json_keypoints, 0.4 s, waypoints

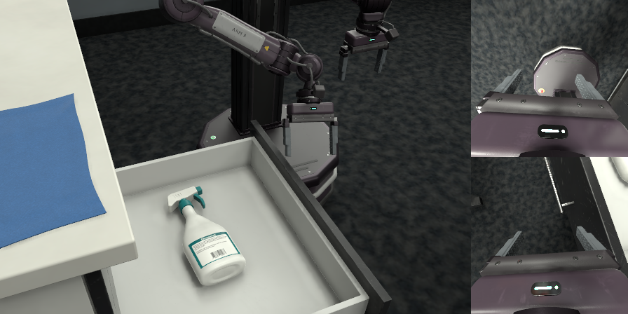R 417 -85 89, 55 -18 -82, -20 -98 8, 109. L 255 150 187, 0 0 -100, 0 -100 0, 110. Camera 1196 -596 804, -73 28 -63, 36 93 0
{"right": {"points": [351.5, -63.3, 186.8, 430.5, -22.2, 83.5, 404.2, -148.5, 94.3]}, "left": {"points": [255.3, 149.7, 307.1, 255.0, 84.8, 187.1, 255.0, 214.8, 187.2]}}

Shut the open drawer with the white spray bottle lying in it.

{"right": {"points": [351.3, -71.2, 186.8, 430.3, -30.1, 83.6, 403.9, -156.5, 94.3]}, "left": {"points": [255.2, 149.8, 307.1, 255.1, 84.9, 187.0, 255.1, 214.9, 187.2]}}
